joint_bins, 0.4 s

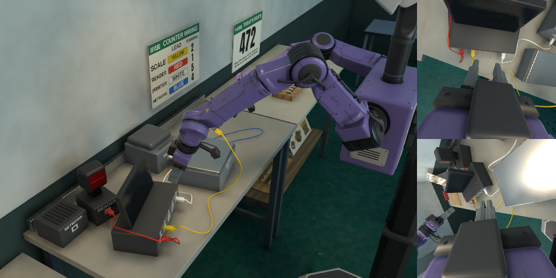R joints 106 0 63 69 -45 -30 68, 590 188 245, 28 67 -69, -2 -71 -70, 3. L joints 151 25 -24 93 16 -39 -11, 539 509 244, 36 1 -93, 29 -95 10, 35. Torso joints 846. Base. Camera -75 1326 992, 44 -73 -52, -85 -52 1

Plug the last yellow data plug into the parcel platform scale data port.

130 129 126 131 127 131 129 1 144 155 156 143 138 113 112 87 128 128 128 128
